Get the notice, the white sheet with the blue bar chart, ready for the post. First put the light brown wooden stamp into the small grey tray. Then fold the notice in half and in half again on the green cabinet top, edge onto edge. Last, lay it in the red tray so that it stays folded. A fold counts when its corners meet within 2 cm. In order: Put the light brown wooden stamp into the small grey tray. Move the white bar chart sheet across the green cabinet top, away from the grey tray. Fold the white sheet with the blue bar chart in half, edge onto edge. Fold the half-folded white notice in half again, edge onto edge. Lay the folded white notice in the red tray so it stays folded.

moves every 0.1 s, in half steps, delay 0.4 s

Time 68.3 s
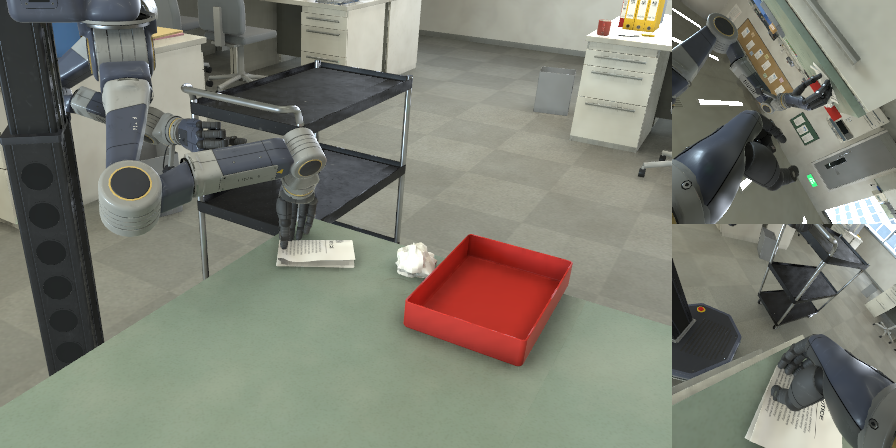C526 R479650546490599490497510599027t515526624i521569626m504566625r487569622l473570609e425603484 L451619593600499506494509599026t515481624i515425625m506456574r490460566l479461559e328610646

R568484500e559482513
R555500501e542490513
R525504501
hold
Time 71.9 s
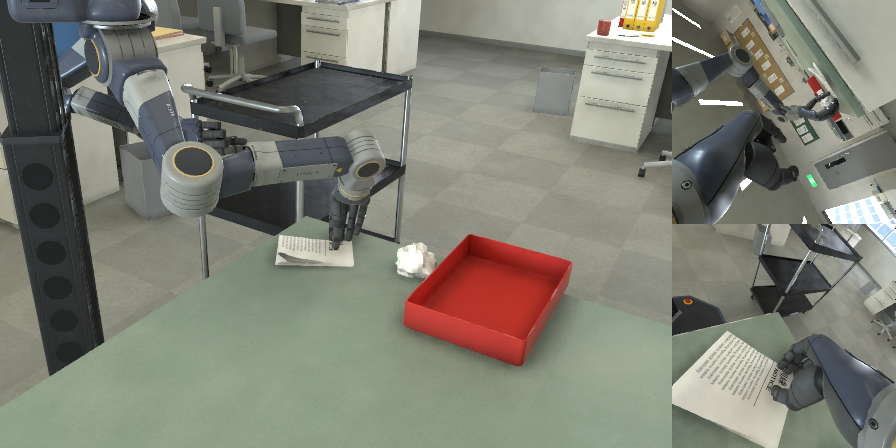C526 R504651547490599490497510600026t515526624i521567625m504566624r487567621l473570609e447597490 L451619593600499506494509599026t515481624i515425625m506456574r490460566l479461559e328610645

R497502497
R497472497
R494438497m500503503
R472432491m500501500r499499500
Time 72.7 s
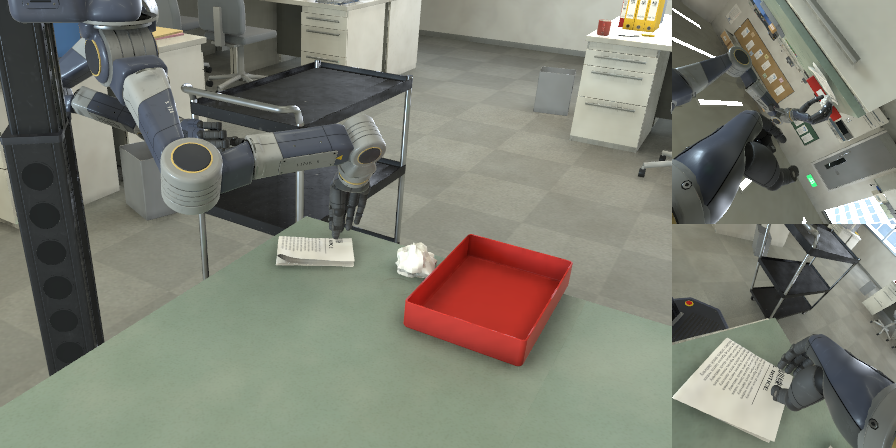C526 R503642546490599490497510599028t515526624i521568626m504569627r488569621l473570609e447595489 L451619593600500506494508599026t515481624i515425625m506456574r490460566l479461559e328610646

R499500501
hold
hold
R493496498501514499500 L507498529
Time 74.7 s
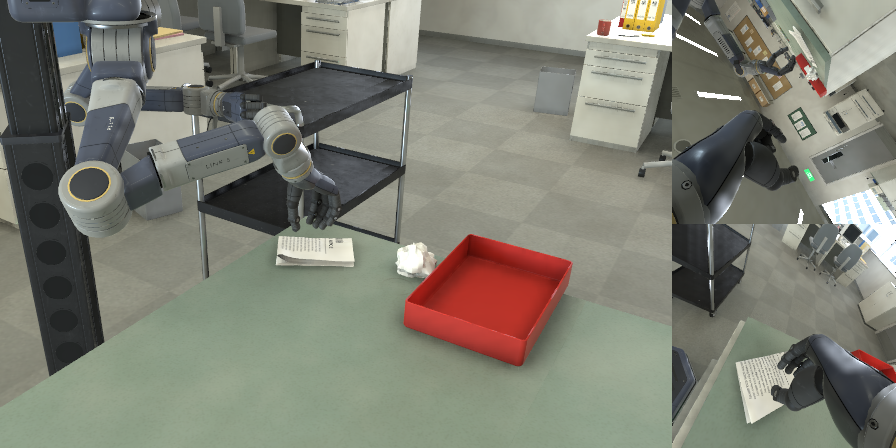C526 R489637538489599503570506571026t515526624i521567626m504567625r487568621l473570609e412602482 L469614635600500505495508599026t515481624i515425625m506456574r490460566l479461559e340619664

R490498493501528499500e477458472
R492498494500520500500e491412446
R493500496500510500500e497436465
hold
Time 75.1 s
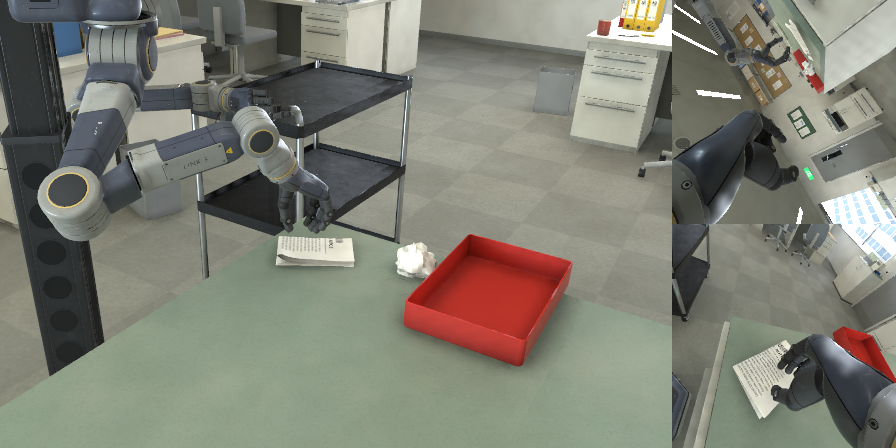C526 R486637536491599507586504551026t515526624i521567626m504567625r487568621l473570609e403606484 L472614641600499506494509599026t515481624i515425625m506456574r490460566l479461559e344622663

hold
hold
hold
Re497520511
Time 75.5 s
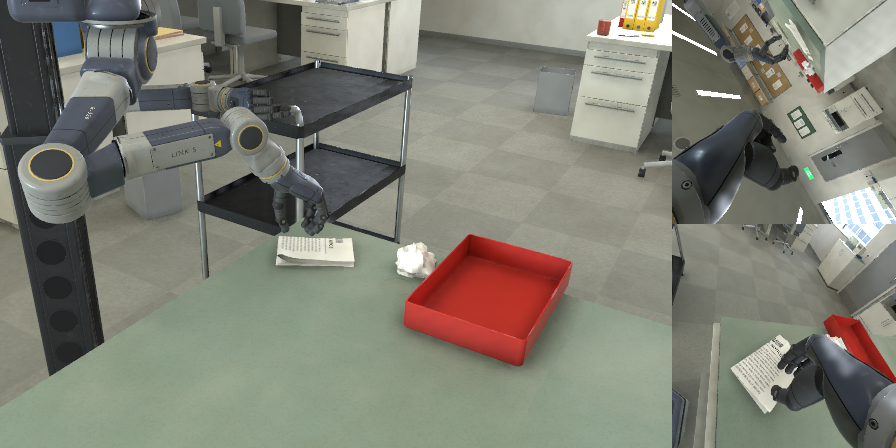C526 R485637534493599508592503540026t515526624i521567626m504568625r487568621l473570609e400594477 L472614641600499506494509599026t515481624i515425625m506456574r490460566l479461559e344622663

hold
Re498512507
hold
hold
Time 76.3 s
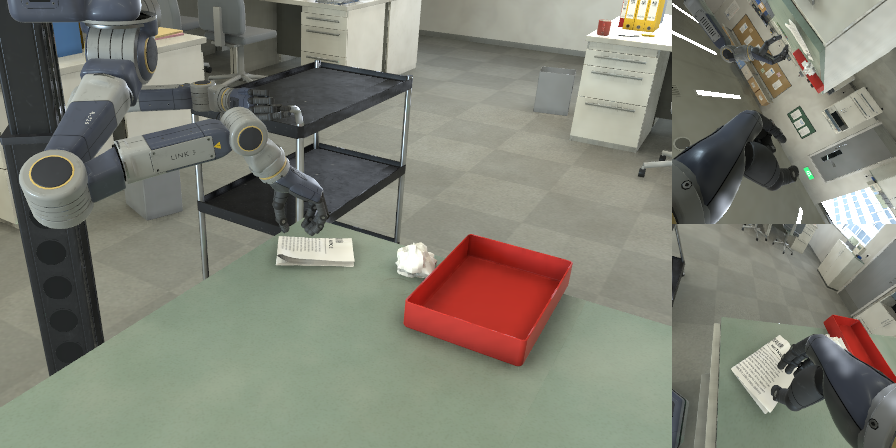C526 R485637535493599509592503540026t515526624i521567626m504568625r487568621l473570609e399598479 L472614641600499506494509599026t515481624i515425625m506456574r490460566l479461559e344622663

R457510501500528503500e500434489
R463520502498524504500e503460492
R473530500500518503500e507484499
R484538501e510496499
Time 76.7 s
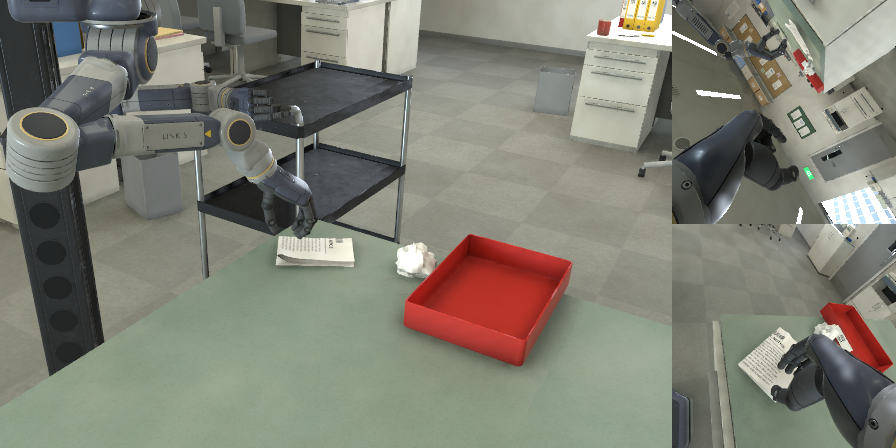C526 R479638534492599508596506526026t515526624i521567626m504568625r487568621l473570609e400579472 L472614641600499506494508599026t515481624i515425625m506456574r490460566l479461559e344622663

R496540501e520504501
R500536503e521506499
R500530503e517504498 L499500501
R499516501
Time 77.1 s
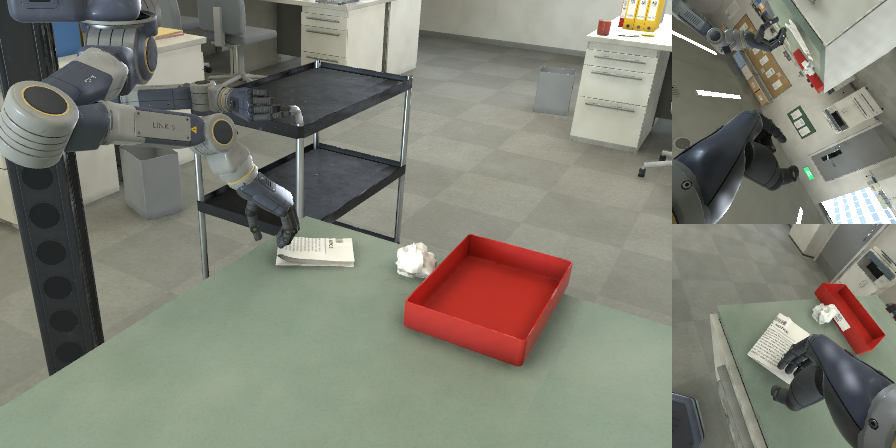C526 R472644535491599510599508510026t515526624i521567626m504568625r487568621l473570609e400570470 L472614641600499506494509599026t515481624i515425625m506456574r490460566l479461559e344622663

Ri500501500
Ri500502500
Rm500502502
hold
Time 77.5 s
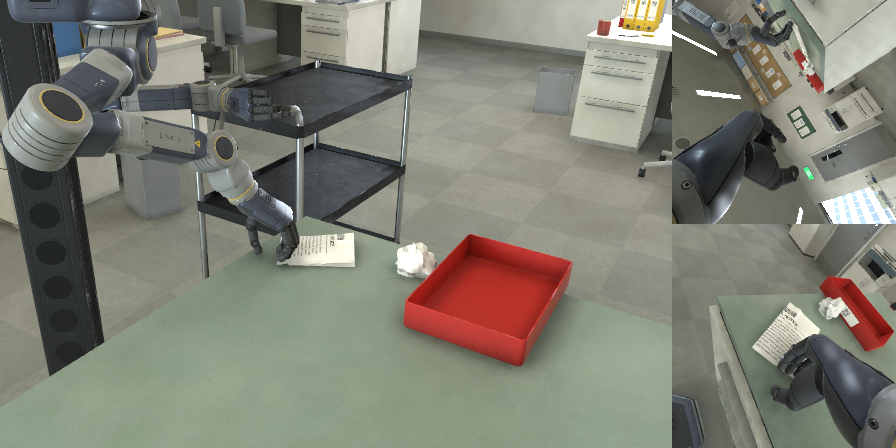C526 R472651535492599510599507510025t515526624i521566625m504566624r487567621l473570609e404570470 L472614641600499506494509599026t515481624i515425625m506456574r490460566l479461559e344622663

R496494498m500503502e509482497
R496460498i501502500e516446496
R508434506497500500500i500501500e527434497 Le499500499
R537448523490496495500i500499500m500499500
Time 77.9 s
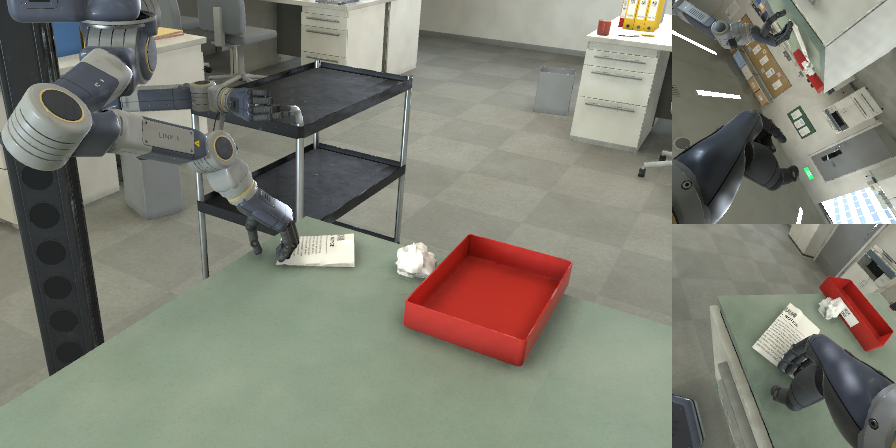C526 R472651535492599510599507510025t515526624i521566625m504566624r487567621l473570609e404570470 L472614641600499506494509599026t515481624i515425625m506456574r490460566l479461559e344622663

R568476538483494491500i500499500
R586494548478494488500m500499499
R591500554476494486500
R590500556476494486500
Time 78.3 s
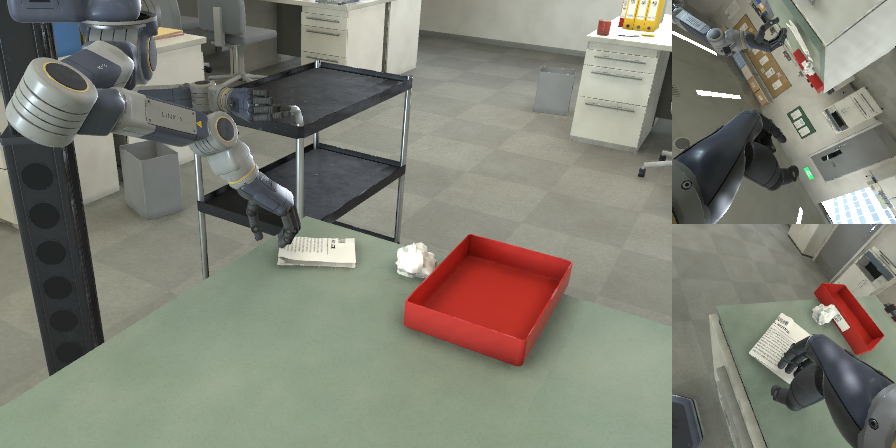C526 R474641536492599507599507510027t515526624i521568625m504569626r487567621l473570609e407561469 L472614641600499506494509599026t515481624i515425625m506456574r490460566l479461559e344622663

R576498549479494487500
R540498528489496491500
hold
hold
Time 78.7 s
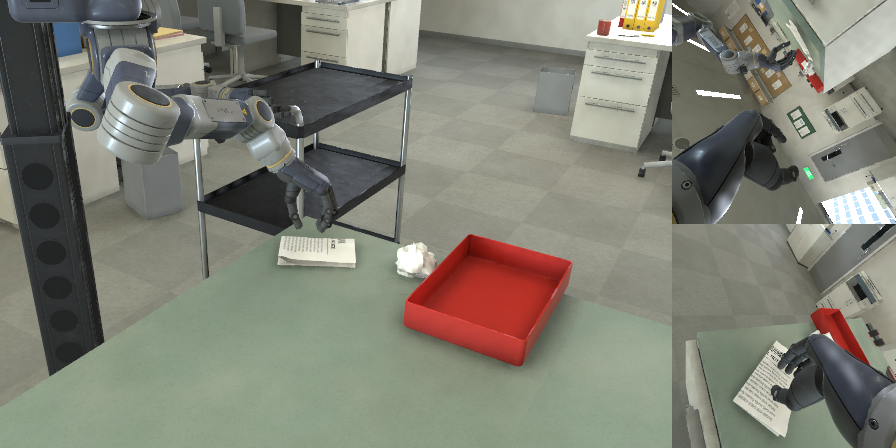C526 R494640545500600491599501515026t515526624i521567625m504567625r487567621l473570609e434569474 L472614641600500506494508599026t515481624i515425625m506456574r490460566l479461559e344622663

R496498498
Re496508498
Re483540499
Re470566500
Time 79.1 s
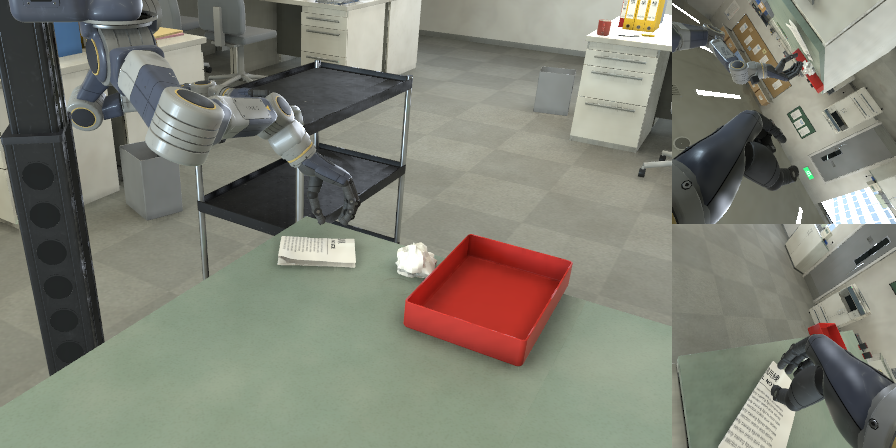C526 R502640550505598484599497517026t515526624i521567625m504567625r487567621l473570609e447572481 L472614641600499506494509599026t515481624i515425625m506456574r490460566l479461559e344622663

Re467574506
Re466576510
Re465576519
Re465574524
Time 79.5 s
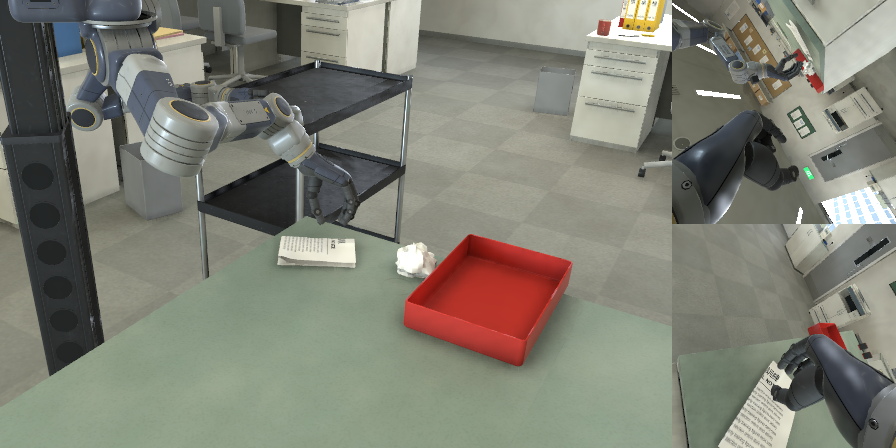C526 R502640550505599484599497517026t515526624i521567625m504567625r487567621l473570609e446576481 L472614641600500506494509599026t515481624i515425625m506456574r490460566l479461559e344622663

R500500500e466572529
Re468568533
Re467566538
Re467562544
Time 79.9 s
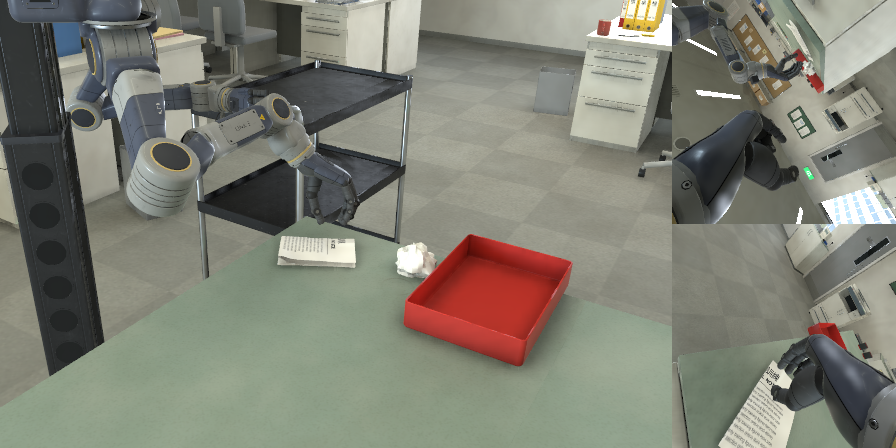C526 R502640550505599484599497517026t515526624i521567625m504567625r487567621l473570609e438593483 L472614641600499506494508599026t515481624i515425625m506456574r490460566l479461559e344622663

Re478542535
hold
hold
hold
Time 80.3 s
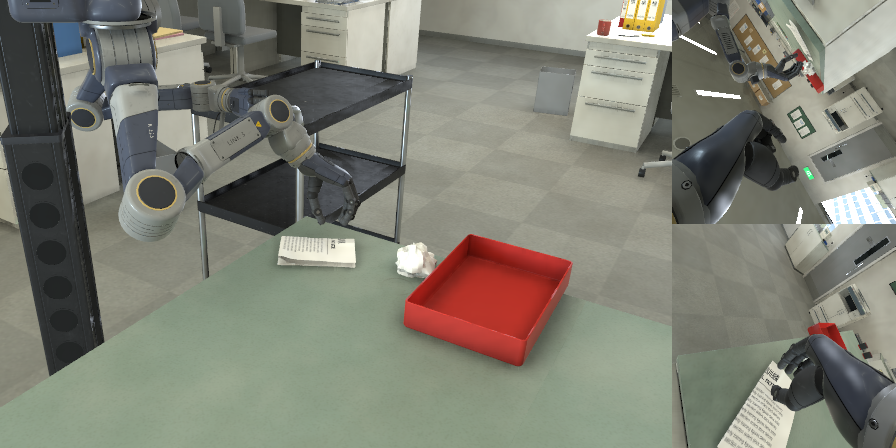C526 R502640550505599484599497517026t515526624i521567625m504567625r487567621l473570609e430608490 L472614641600499506494509599026t515481624i515425625m506456574r490460566l479461559e344622663

Re489520518
Re477544543
Re472554558
Re472550564
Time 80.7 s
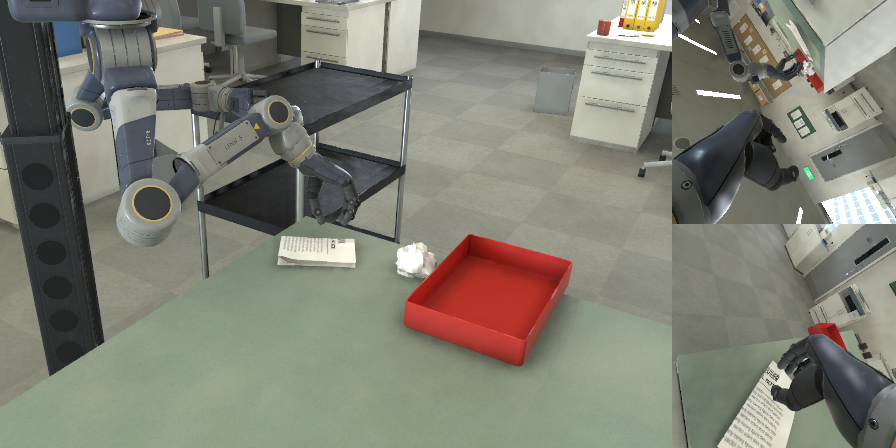C526 R502640550505599484599497517026t515526624i521567625m504567625r487567621l473570609e427614494 L472614641600499506494509599026t515481624i515425625m506456574r490460566l479461559e344622663

Re472544567
Re475538567
Re479532566
Re482526563
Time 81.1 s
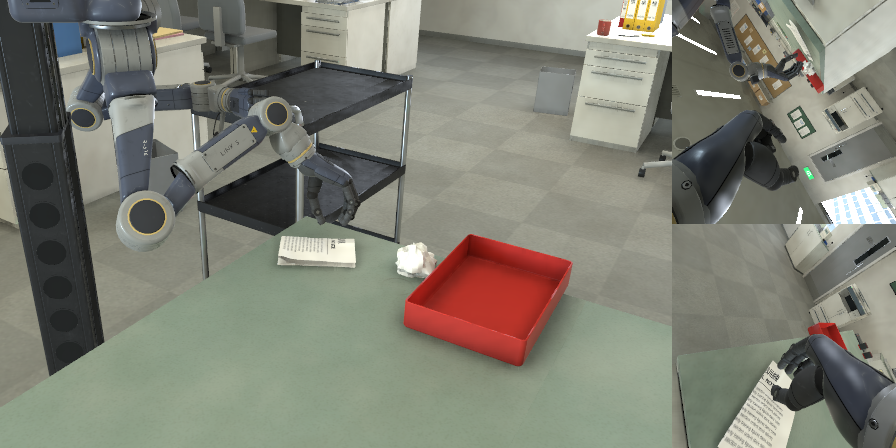C526 R502640550505599484599497517026t515526624i521567625m504567625r487567621l473570609e423622502 L472614641600499506494509599026t515481624i515425625m506456574r490460566l479461559e344622663

Re484522559
Re487516553
Re490512542
hold
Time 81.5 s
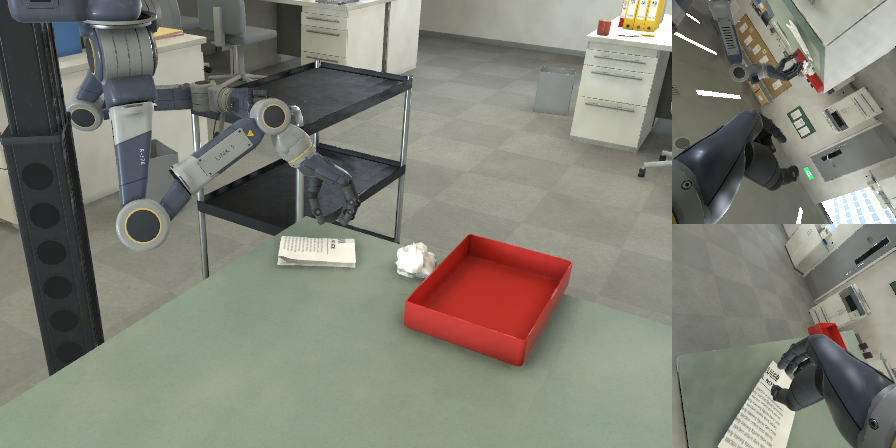C526 R502640550505599484599497517026t515526624i521567625m504567625r487567621l473570609e418630517 L472614641600499506494509599026t515481624i515425625m506456574r490460566l479461559e344622663

hold
R506504503500514497500
R514510506500528497500
R517512509500532497500
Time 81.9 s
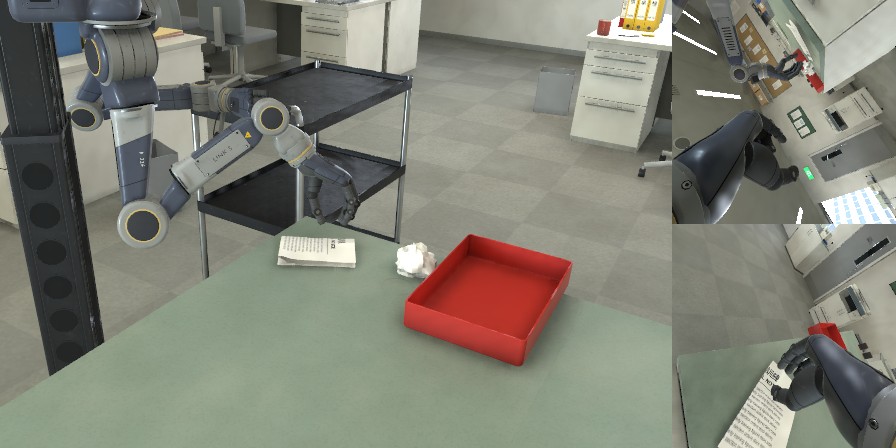C526 R502640550505599484599497517026t515526624i521567625m504567625r487567621l473570609e415634529 L472614641600499506494509599026t515481624i515425625m506456574r490460566l479461559e344622663

R515512508500532497500
R511518506500522497500
R506526503499512499500
R501532499499506499500
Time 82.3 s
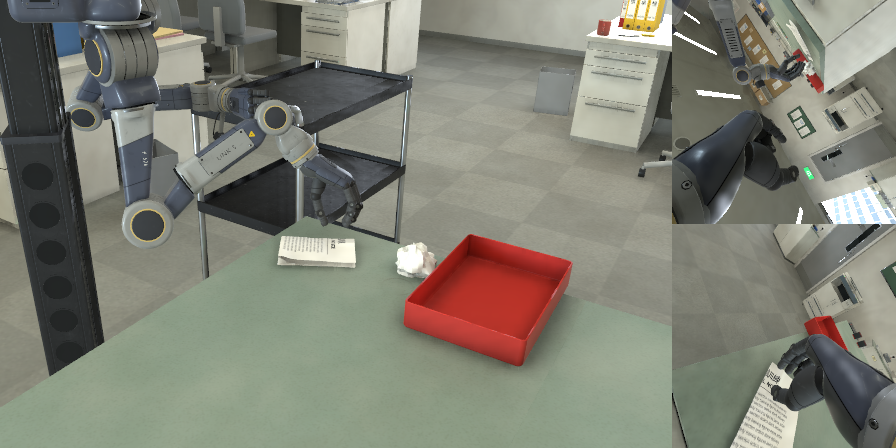C526 R504642551504598483600496503026t515526624i521567625m504567625r487567621l473570609e417634529 L472614641600499506494509599026t515481624i515425625m506456574r490460566l479461559e344622663

R497532500
R480522508
R463508518
R455502525
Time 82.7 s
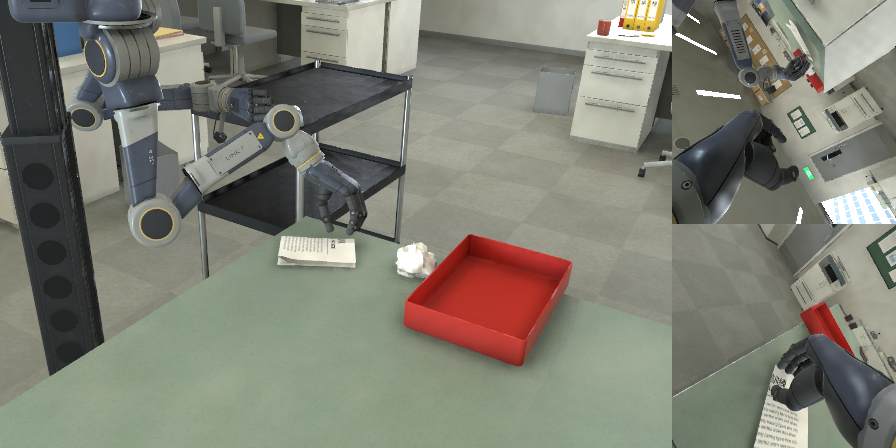C526 R507647552503598482599495488026t515526624i521567625m504567625r487567621l473570609e419634529 L472614641600499506494509599026t515481624i515425625m506456574r490460566l479461559e344622663

R454500527
R452500525
R454502524
R455502522t501498501
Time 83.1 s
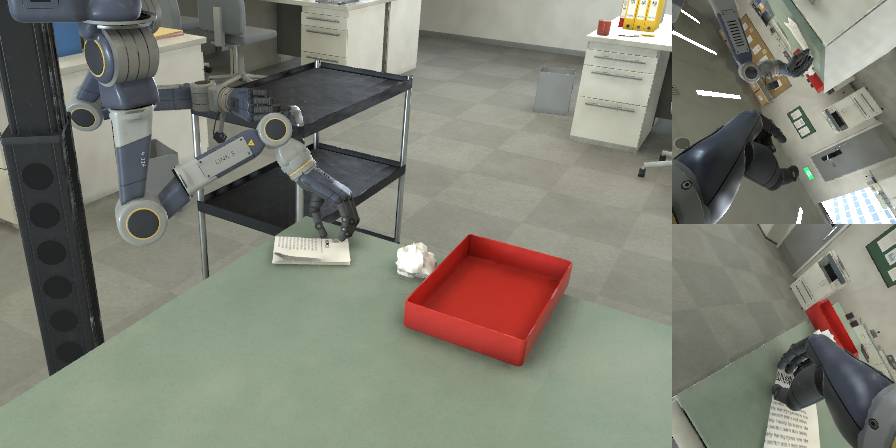C526 R502650555504598482599494488025t515528624i521567625m504567625r487567621l473570609e411635535 L472614641600499506494509599026t515481624i515425625m506456574r490460566l479461559e344622663

R458502520t501497501
R473502512e464490531
Rt501496501e487494515
hold
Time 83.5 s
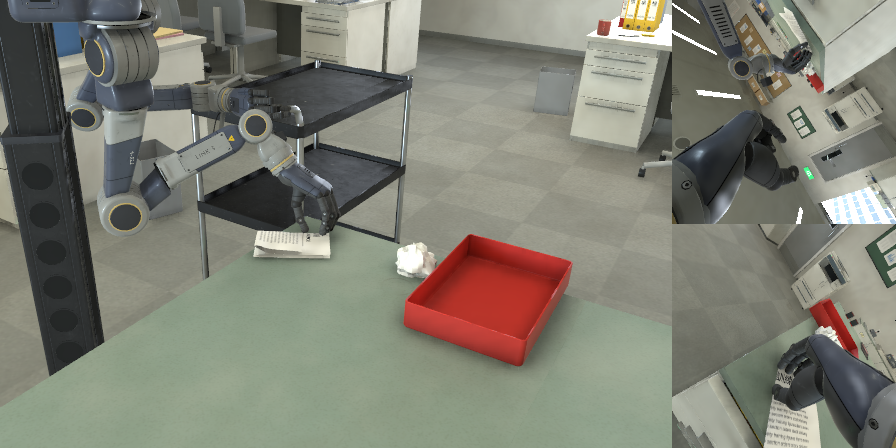C526 R492651560504598482599494488024t514528624i521567625m504567625r487567621l473570609e400635545 L472614641600499506494509599026t515481624i515425625m506456574r490460566l479461559e344622663

Rt501496501
hold
hold
R500468500
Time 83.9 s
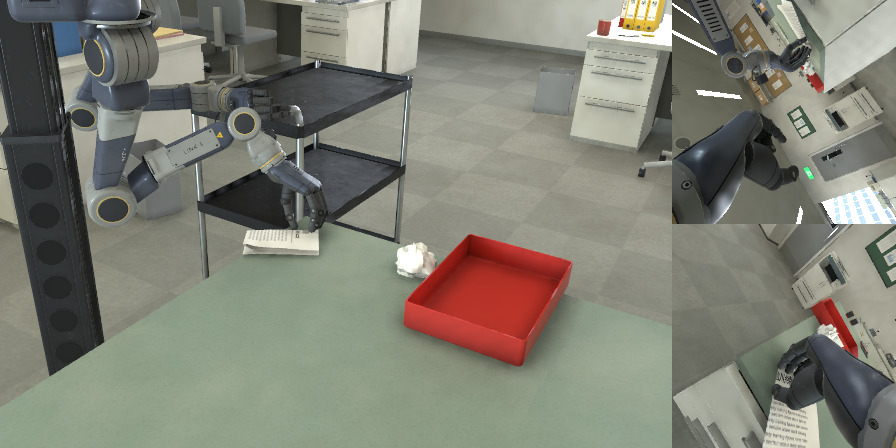C526 R487650563504598482599494488025t514527624i521567625m504567625r487567621l473570609e392634552 L472614641600499506494509599026t515481624i515425625m506456574r490460566l479461559e344622663

R497436500t502495500i500501500m500501500r500501500l500501500
R489440494504496493500t500499499
R479464489506494486500t500501499
R475478488502496485500t499502500e411476566
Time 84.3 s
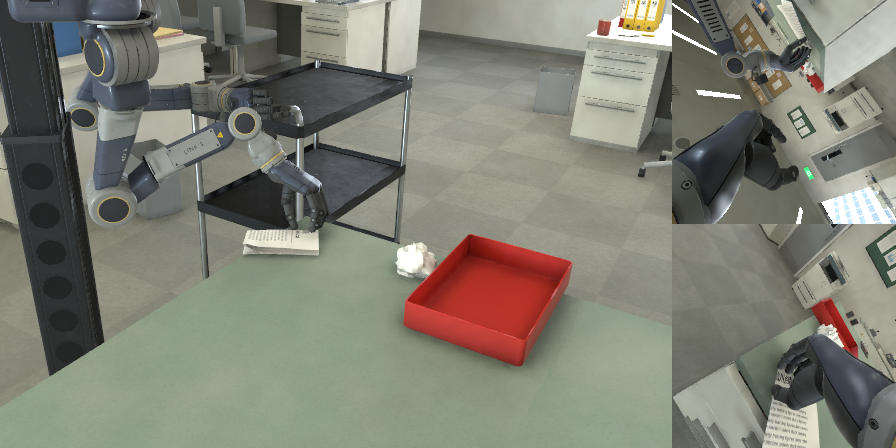C526 R487650563503598482599495488026t515526625i521567625m504567625r487567621l473570609e392634552 L472614641600499506494509599026t515481624i515425625m506456574r490460566l479461559e344622663

R483490491e458488514
Re498502480
Re511506474
Re512506475
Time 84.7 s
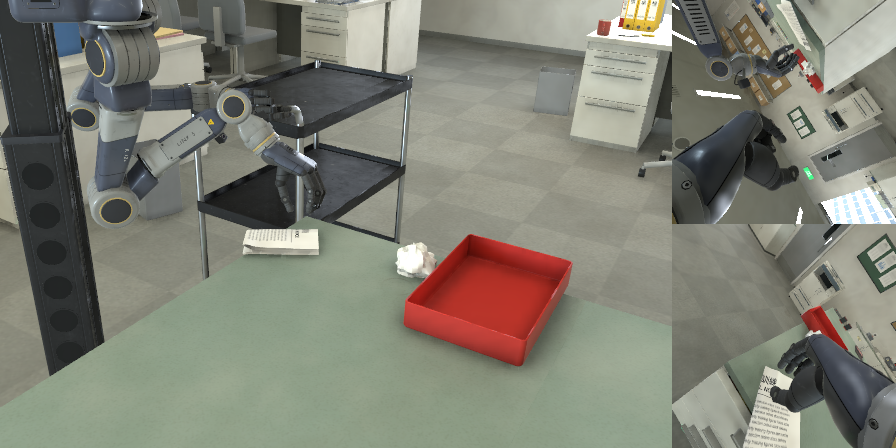C526 R485639562510598485599488490029t516524624i521568625m504568625r487568621l473571609e393634552 L472614641600499506494509599026t515481624i515425625m506456574r490460566l479461559e344622663

R496498498501498499500t500499500i500502500m500501500r500502500l500501500e495502486
R478498494505494487500e425474510
R461500484507490475500t500498500i500503500m500502500r500503500l500502500e365442519
R454500477507488469500t500498500m500502500e346418504
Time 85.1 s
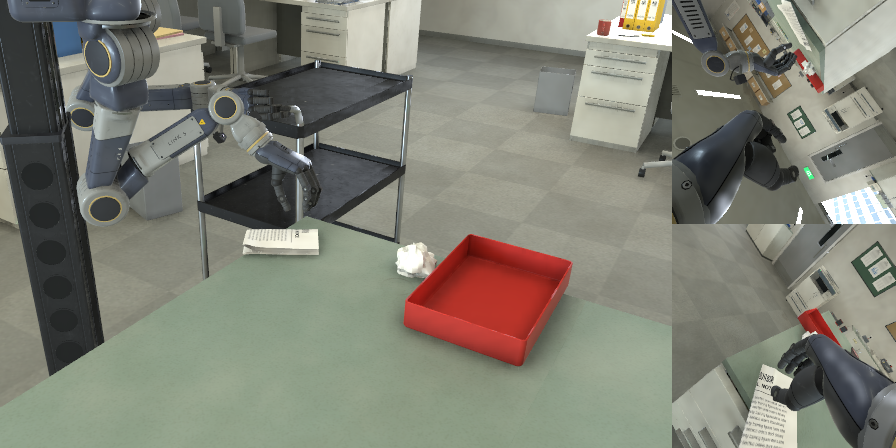C526 R484638561513598484599486491028t515525625i521568625m504568625r487568621l473571609e389633551 L472614641600499506494509599026t515481624i515425625m506456574r490460566l479461559e344622663

R453500473507488466500t500498500m500502500r500502500l500502500e359402484
R454502471507488466500t500498500i500502500m500502500l500502500e378392469
R457502472507488466500t500498500m500502500r500502500l500502500e405392463
R457502472507488466500t500497500i500502500m500503500r500502500l500503500
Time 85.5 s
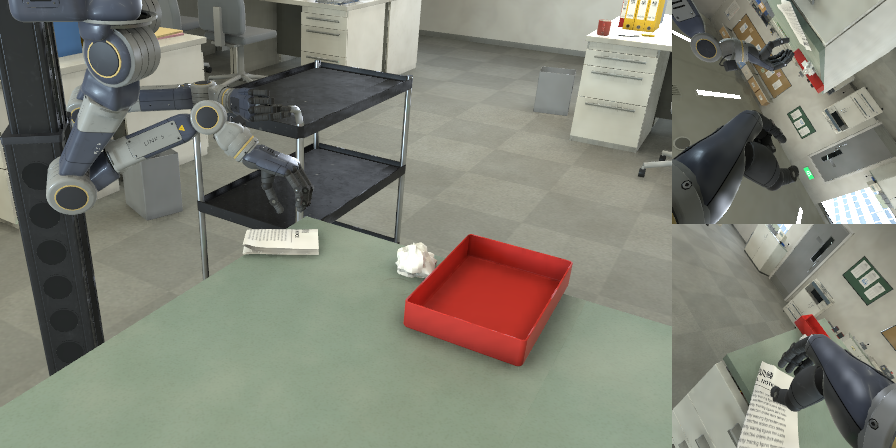C526 R479638559526596489596474496031t515524625i521570625m504570625r487571621l473572609e374627552 L472614641600499506494509599026t515481624i515425625m506456574r490460566l479461559e344622663

R456502473507488466500
R454502474508488465500t500497500i500502500m500502500r500502500l500503500
R456502476507488466500
R468504483504492477500
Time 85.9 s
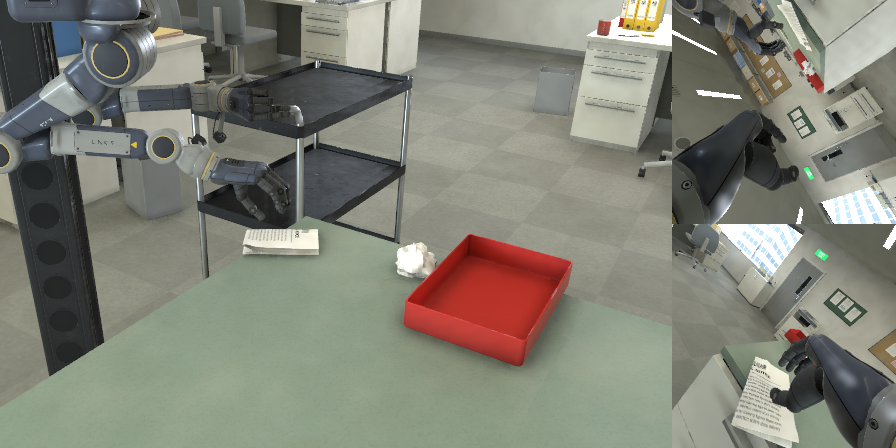C526 R470638553550587497587451503036t515522625i521573625m504572625r487573621l473575609e347604546 L472614641600499506494509599026t515481624i515425625m506456574r490460566l479461559e344622663

R483510494503496492500
R496510498
hold
R500500500
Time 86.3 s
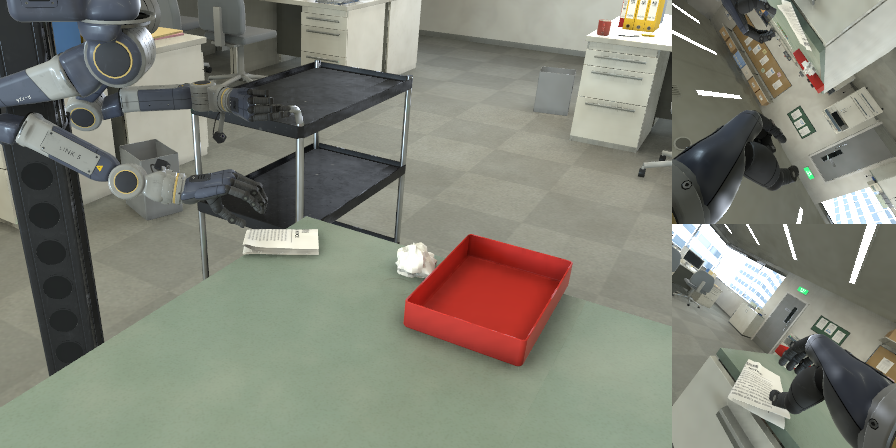C526 R461638548569572507572431508041t515519625i521575625m504575625r487575621l473578609e338588542 L472614641600499506494509599026t515481624i515425625m506456574r490460566l479461559e344622663

hold
hold
hold
R501500499
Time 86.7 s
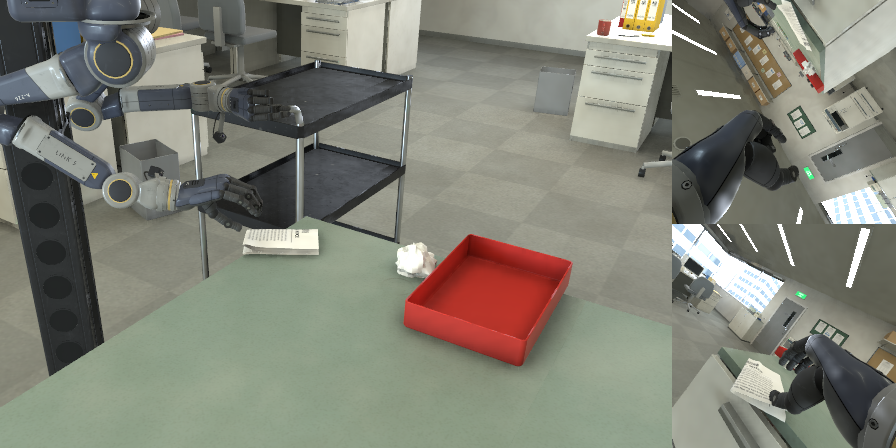C526 R460639548570571508570429508041t515519625i521575625m504575625r487575621l473578609e338587542 L472614641600499506494509599026t515481624i515425625m506456574r490460566l479461559e344622663

R503502497
hold
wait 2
R496524501
R493548501
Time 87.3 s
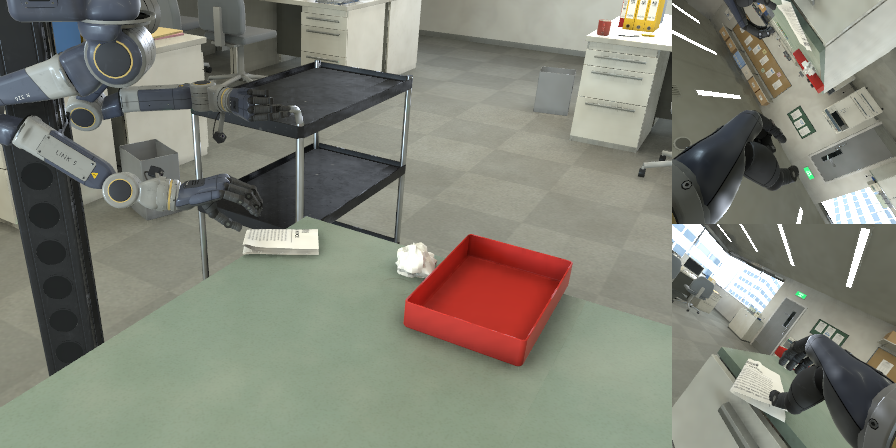C526 R460639548570571508570429508041t515519625i521575625m504575625r487575621l473578609e338587542 L472614641600499506494509599026t515481624i515425625m506456574r490460566l479461559e344622663

R497554500
R504548499
R518530499
R530510500t500505500i500496500m500496500r501496500l500496500
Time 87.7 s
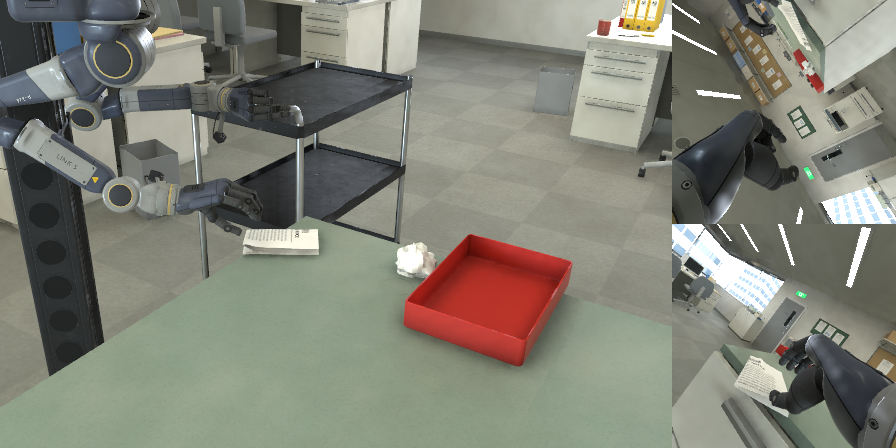C526 R459643548570571508570429508041t515519625i521575625m504575625r487575621l473578609e338588542 L472614641600499506494509599026t515481624i515425625m506456574r490460566l479461559e344622663

R523496501t500506500i500495500m500495500r501495500l500495500
R508488500t500510500i500492500m500492500r500492500l500491500
R500484500t500512500i500488500m500488500r500488500l500488500
R500482500t500502499i500499500m500499500r500494500l500494500
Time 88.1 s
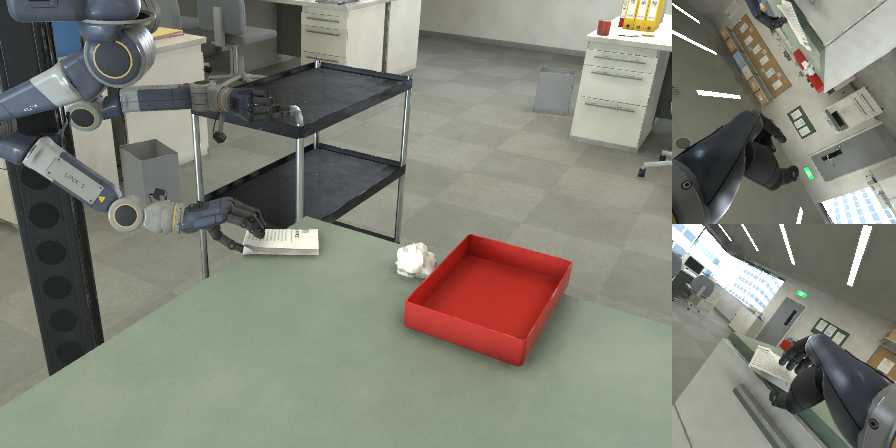C526 R462652548570571508570429507041t515519625i521575625m504575625r487575621l473578609e342595543 L472614641600499506494509599026t515481624i515425625m506456574r490460566l479461559e344622663

R501484499t501507498i499497499m500498499r500494500l500494500
R501486499t500504500i500495500m500495500r500495500l500495500
Rt500502500i500496500m500496500
Rt500501501i500496500m500496500r500495500l500495500
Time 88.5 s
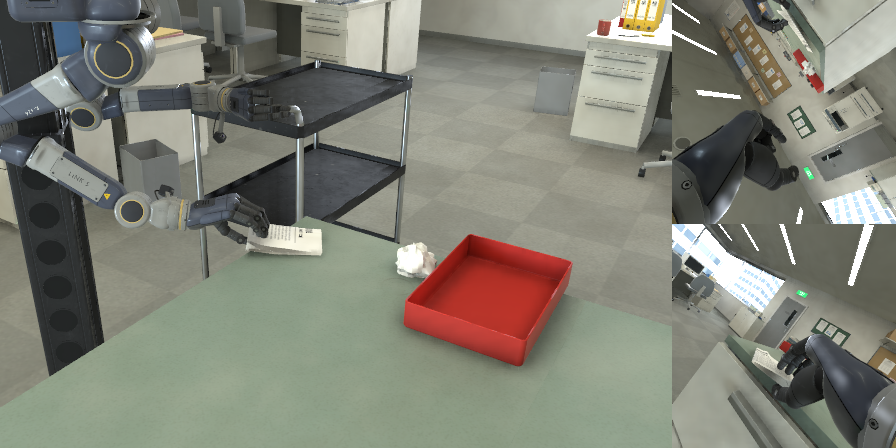C526 R464649548570571508570429508019t515530625i521564626m504564625r487564622l472566609e342597541 L472614641600499506494509599026t515481624i515425625m506456574r490460566l479461559e344622663

Rt500503500i500495500m500495500r500495500l500495500
Rr500495500l500495500
Rt500504500i500495500m500495500r500495500l500495500
Rt500504500i500494500m500495500r500495500l500495500
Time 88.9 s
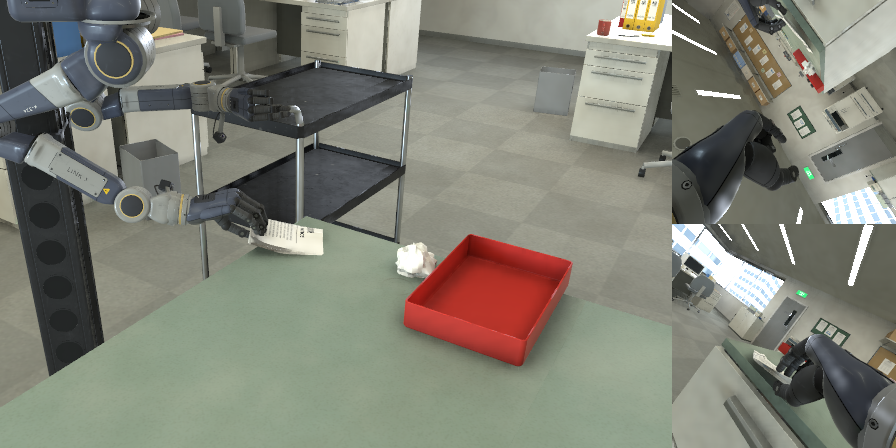C526 R464647548570571508570429508013t515533624i521561625m504561625r488559622l472561609e342595541 L472614641600499506494509599026t515481624i515425625m506456574r490460566l479461559e344622663

Rt500504500m500495500r500495500l500495500
Rt500505500i500494500m500495500r500495500l501495500
Rt500505500i500494499m500495500
R500498500t500506500i500494498m500494500
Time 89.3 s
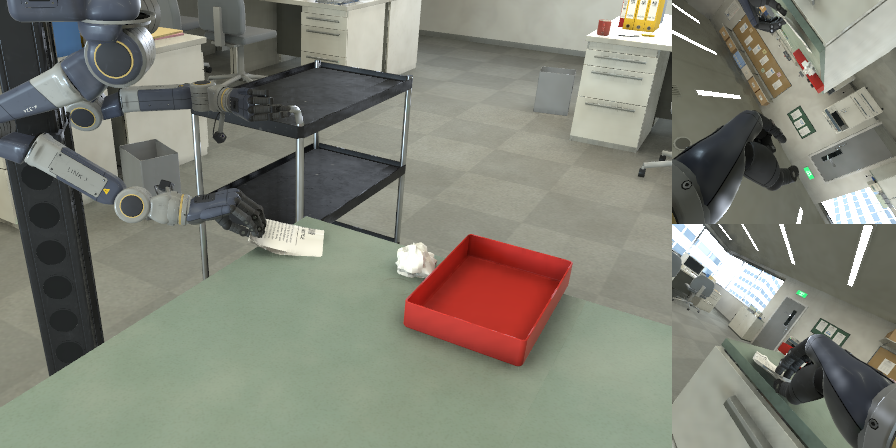C526 R464647548570571508570429508005t515536624i521556625m504556625r487553622l472555609e342595541 L472614641600499506494509599026t515481624i515425625m506456574r490460566l479461559e344622663

R508476500t500508499
R520444501i499495498m501497498
R534426501500502503500t501512496i499492498m501497498
R547422503500504506500t501516494i498489496m501495497
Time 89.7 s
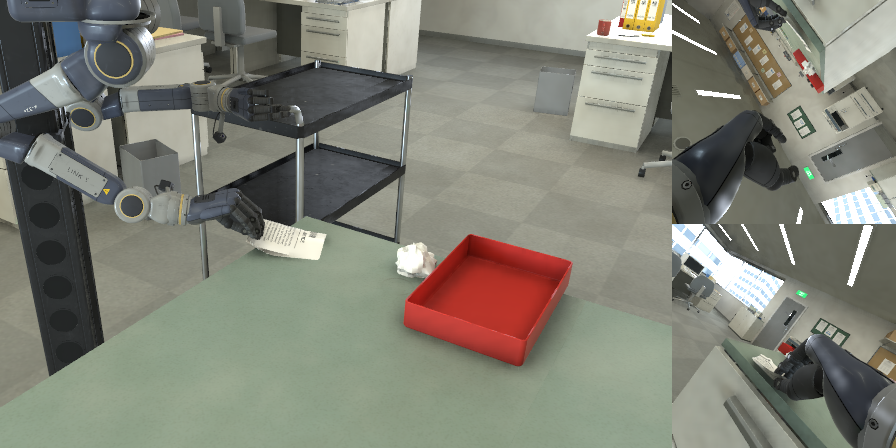C526 R464647548570571508570429508000t515538625i522552626m503551626r487548622l473549609e342595541 L472614641600499506494509599026t515481624i515425625m506456574r490460566l479461559e344622663

R558420503498506510500t501516494
R566416504497508511500
R552436503500506508500
R530468502
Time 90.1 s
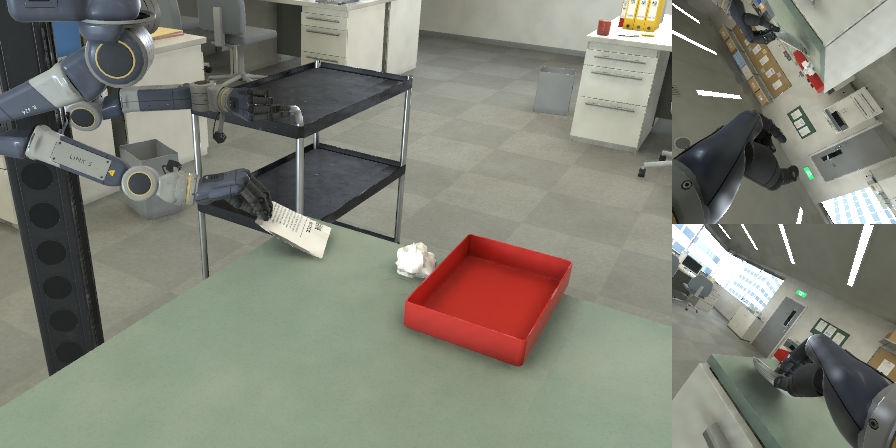C526 R470634548569572507572430507000t515539626i522552626m504550626r487547622l473549609e342595538 L472614641600499506494509599026t515481624i515425625m506456574r490460566l479461559e344622663

R513488499
R504496499499502499500
hold
hold
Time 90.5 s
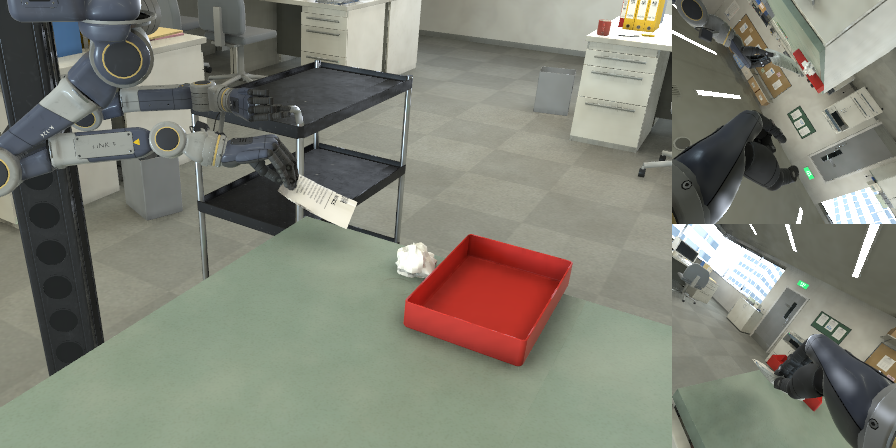C526 R482620549564577505576436504000t514538626i521550625m504549626r487547622l473549609e353609527 L472614641600499506494509599026t515481624i515425625m506456574r490460566l479461559e344622663

hold
hold
hold
R503498494
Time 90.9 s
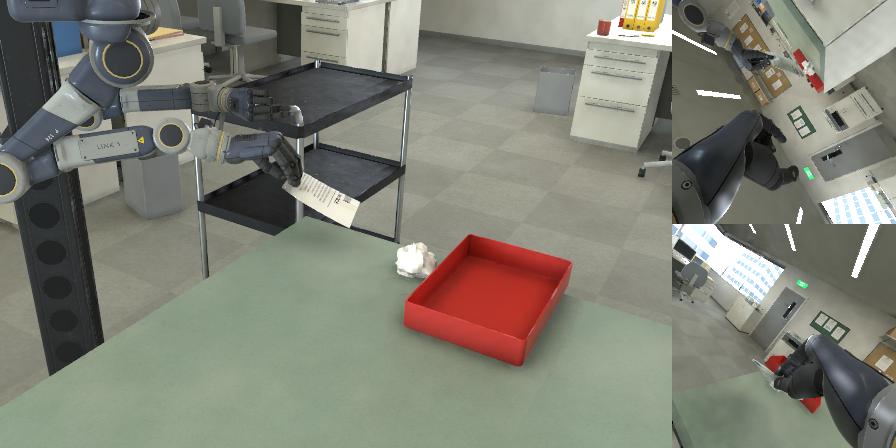C526 R483619549565576504576435504000t514538626i521550626m504549626r487547622l473549609e356612527 L472614641600499506494509599026t515481624i515425625m506456574r490460566l479461559e344622663

R526486473500506503500
R554472450500512503500
R570468440500512503500
R574472436500514503500
R572476436500514503500
R570480440499512501500
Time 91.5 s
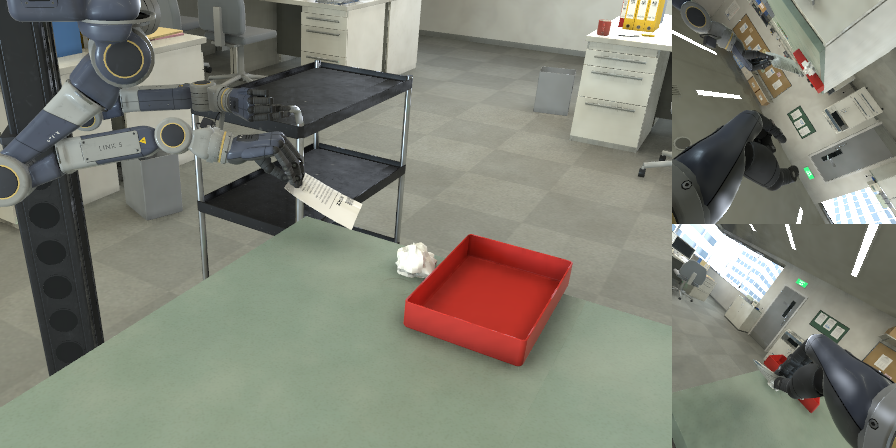C526 R485618546564577502577436503000t514538626i521550626m504549626r487547622l473549609e360615525 L472614641600499506494509599026t515481624i515425625m506456574r490460566l479461559e344622663

R565486450499512501500
R558498457500510503500
R560502458501510501500
R570502454500510500500
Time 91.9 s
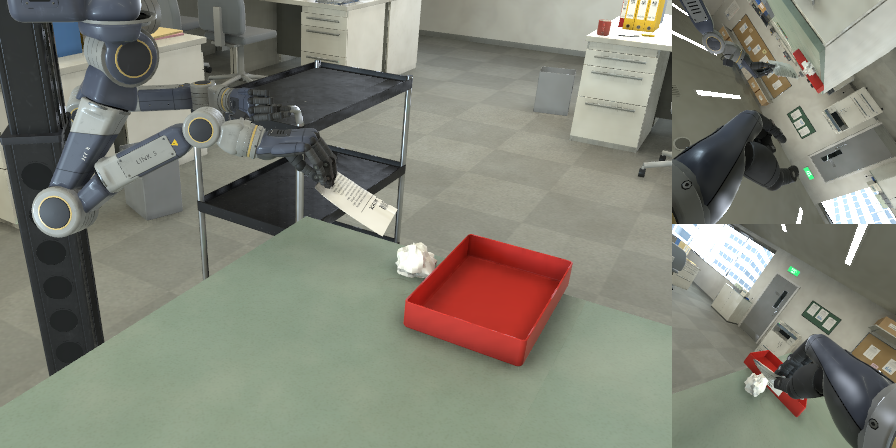C526 R501612532562579497578438495000t514538626i521550626m504549626r487547622l473549609e384630528 L472614641600499506494509599026t515481624i515425625m506456574r490460566l479461559e344622663

R580500450497510500500
R583504448499512501500
R581506446500512500500
R580506445499512499500
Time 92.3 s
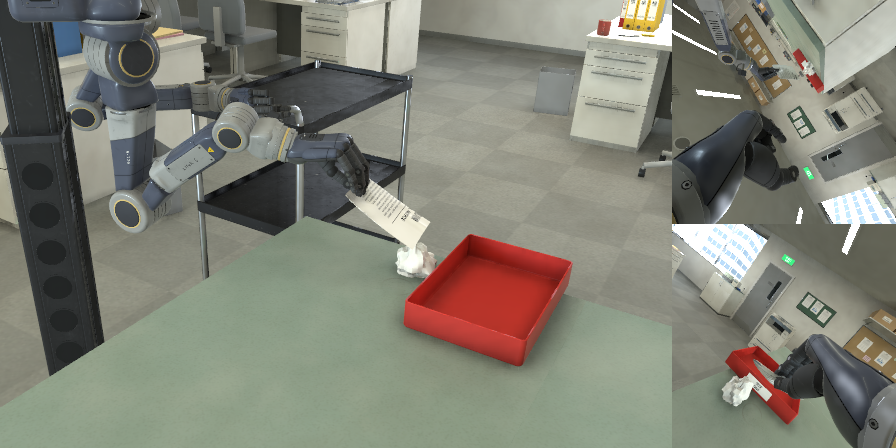C526 R515611521560580493579440488000t514538626i521550626m504549626r487547622l473549609e411635553 L472614641600499506494509599026t515481624i515425625m506456574r490460566l479461559e344622663

R578506446499512501500
R578510449499510501500
R571516453499510499500
R557528461499508499500
